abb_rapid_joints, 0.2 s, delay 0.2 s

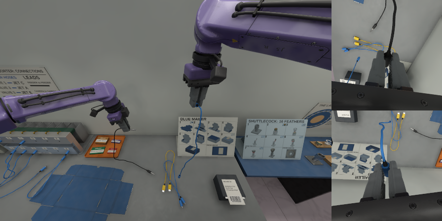R joints 160 18 47 83 10 -114 66, 449 -102 578, 4 1 -100, -22 97 0, 13. L joints 137 41 45 97 -25 -85 -25, 521 200 375, 2 -17 -99, 100 6 1, 12. Torso joints 838. Base. Head 0 38. Camera 137 0 787, 79 0 -62, 0 -100 0
T_ROB_R: MoveAbsJ [160.2,17.6,47.2,83.4,10.0,-113.5,65.8], vmax, fine, tool0;
T_ROB_R: g_MoveTo 12.8;
T_ROB_L: MoveAbsJ [137.3,41.3,45.4,96.9,-25.0,-85.5,-25.2], vmax, fine, tool0;
T_ROB_L: g_MoveTo 12.4;
Set_torso [838.4];
Set_base [0.0,0.0,0.0];
Set_head [0.0,38.1];

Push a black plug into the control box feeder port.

T_ROB_R: g_MoveTo 0.1;
T_ROB_L: MoveAbsJ [147.9,38.6,40.9,95.2,-17.6,-92.7,-5.8], vmax, fine, tool0;
T_ROB_L: g_MoveTo 0.0;
